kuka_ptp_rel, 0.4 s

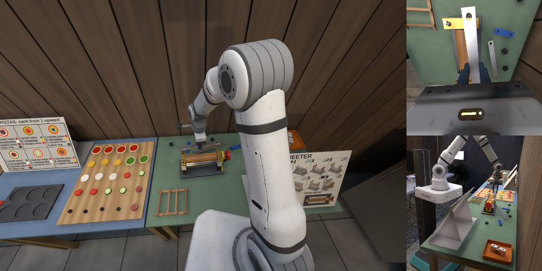R joints -35 31 113 0 37 102, 460 280 181, 0 1 -100, 92 39 0, 21. Torso joints 602. Base. Camera -1 165 810, 64 13 -76, 20 -98 0

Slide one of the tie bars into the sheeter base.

PTP_REL {A1 0.14, A2 0.83, A3 0.83, A4 -0.43, A5 -1.68, A6 3.11}
GRIP(0.2)
